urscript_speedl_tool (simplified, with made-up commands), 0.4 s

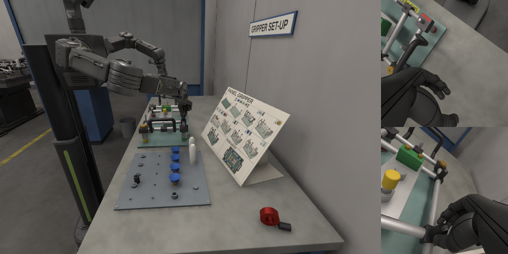R -43 361 909, 1 100 2, 29 -2 96, 14, tips 12 27 105, 20 54 105, 5 53 105, -8 36 47, -18 35 42. L -197 274 1364, 15 69 71, -6 -71 71, 32, tips 12 -17 104, 20 -61 106, 5 -62 105, -8 -34 55, -18 -33 50. Base. Camera 477, 0 43 90, 100 1 0

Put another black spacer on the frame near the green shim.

right: speedl(in_tool([0.002, -0.026, -0.113, 0.00, 0.00, 0.09]), a=5)
right: rq_move(176)
right: set_thumb([0.000, -0.020, 0.001])
right: set_index([0.000, 0.017, 0.001])
right: set_middle([0.000, 0.015, 0.001])
right: set_ring([0.000, -0.003, 0.003])
right: set_little([-0.001, 0.000, 0.003])
left: speedl(in_tool([0.000, 0.000, 0.000, 0.00, 0.00, 0.00]), a=5)
left: rq_move(153)
left: set_thumb([0.000, 0.000, 0.000])
left: set_index([0.000, 0.000, 0.000])
left: set_middle([0.000, 0.000, 0.000])
left: set_ring([0.000, 0.000, 0.000])
left: set_little([0.000, 0.000, 0.000])
set_base([0.000, 0.000, 0.000])
